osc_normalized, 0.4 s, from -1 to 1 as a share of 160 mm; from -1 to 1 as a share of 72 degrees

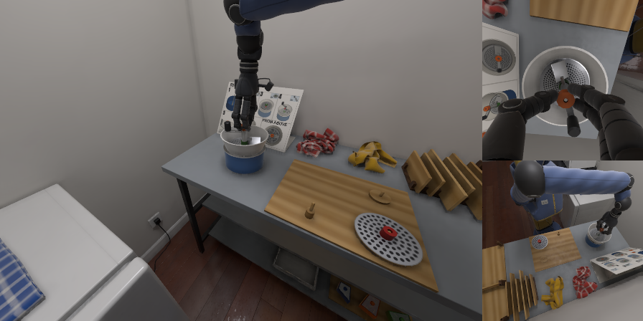R 714 152 184, 0 2 -100, -98 21 1, 20, tips 0 -19 176, 15 18 177, -15 28 178. Base. Head 15 35. Camera 140 19 427, 79 21 -58, 26 -97 0

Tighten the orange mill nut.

[-0.004, 0.017, 0.054, -0.001, -0.002, 0.185, 0.64, 0.000, -0.091, 0.025, 0.000, 0.066, 0.016, 0.000, 0.112, 0.024, 0.000, 0.000, 0.000, 0.000, 0.000]
